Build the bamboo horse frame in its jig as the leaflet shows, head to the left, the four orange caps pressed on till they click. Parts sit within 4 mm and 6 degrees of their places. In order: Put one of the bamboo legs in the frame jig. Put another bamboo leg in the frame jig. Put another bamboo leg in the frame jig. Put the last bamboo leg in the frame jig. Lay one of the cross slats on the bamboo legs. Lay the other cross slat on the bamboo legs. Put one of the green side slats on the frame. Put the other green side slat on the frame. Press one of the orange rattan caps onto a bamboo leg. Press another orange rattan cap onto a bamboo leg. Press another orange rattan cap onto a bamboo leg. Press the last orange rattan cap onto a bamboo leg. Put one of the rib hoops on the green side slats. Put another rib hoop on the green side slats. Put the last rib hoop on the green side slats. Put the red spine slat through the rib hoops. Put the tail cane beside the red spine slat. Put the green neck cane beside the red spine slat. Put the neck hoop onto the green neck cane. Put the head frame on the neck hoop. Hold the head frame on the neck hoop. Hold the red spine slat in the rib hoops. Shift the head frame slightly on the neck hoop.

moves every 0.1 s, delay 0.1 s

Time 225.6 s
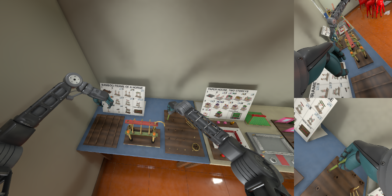C550 R549671361499600500485500599005t515536624i524557626m506555626r490540566e595609258 L433628342500600500400500500034t515478624i524428626m507428625r490460566e378588263

Rt500501500i500494500
Rt500505498i499498498m500498498r500500499
Ri499500498r500500497
Rt501508498i499498498m500496498
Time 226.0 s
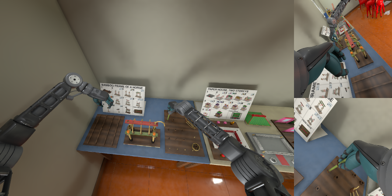C550 R549671361499600500485500599001t515536625i524553626m506552626r490540566e595609258 L433628342500600500400500500034t515478624i524428626m507428625r490460566e378588263

Rm500496499r500500497
hold
R500495500
R500487500t500506499i499495499r500501499
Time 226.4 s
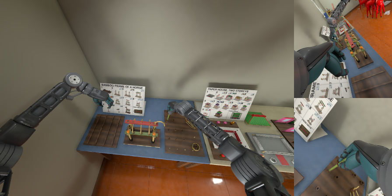C550 R549671361499600500485500599000t516538624i524554626m506552626r490540562e595609258 L433628342500600500400500500034t515478624i524428626m507428625r490460566e378588263

R499474501
R498461500
R489453499500499500500e506482506
R476454497500497500500e500482509
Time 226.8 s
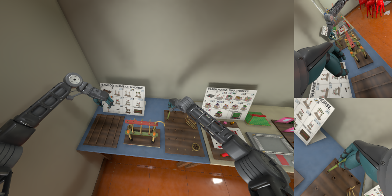C550 R548659360499600500485500599000t516537625i524554626m506552626r490541561e597606258 L433628342500600500400500500034t515478624i524428626m507428625r490460566e378588263

R463459496500496500500e491485513
R455465494500496500500
R452468493500496500500
R452468493500496500500
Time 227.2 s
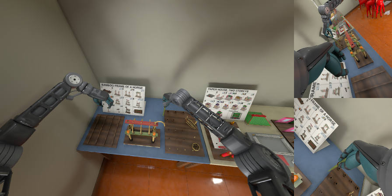C550 R532643357499600500480500598000t516537625i524554626m506552626r490541561e594599260 L432627340500600500400500500034t515478624i524428626m507428625r490460566e377587261

R453468492499496500500
R453468490499496500500
R454468487500496500500e478485513
R455467484500496500500
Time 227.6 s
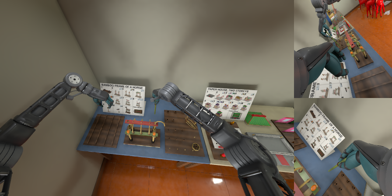C550 R513630353499600499475500597000t516537625i524554626m506551626r490541561e584595266 L432627340500600500400500500034t515478624i524428626m507428625r490460566e377587261

R456467481500496500500
R457468479500496500500
R459468476500496500500
R460468473500496500500
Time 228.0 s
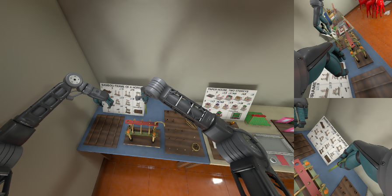C550 R496618347499600500469500595000t516537625i524554626m506551626r490541561e577591272 L433628342500600500400500500034t515478624i524428626m507428625r490460566e378588263

R461468471500495500500
R462468470500495500500e478483507
R463470470500496500500e478482506
R463473470499496500500
